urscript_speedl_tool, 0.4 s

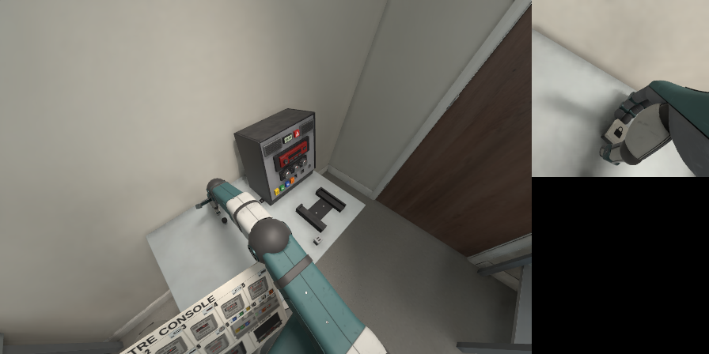R -246 756 469, 4 98 -21, -48 20 85, 46, tips 15 16 124, 21 77 126, 4 77 125. Base. Head 42 48. Camera 790, 0 74 67, 100 0 0

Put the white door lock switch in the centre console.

speedl(in_tool([0.000, 0.000, 0.000, 0.00, 0.00, 0.00]), a=5)
rq_move(202)
set_thumb([0.000, 0.032, 0.000])
set_index([0.000, -0.036, 0.000])
set_middle([0.000, -0.037, 0.001])
set_base([0.000, 0.000, 0.000])
set_head([0.00, 0.00])
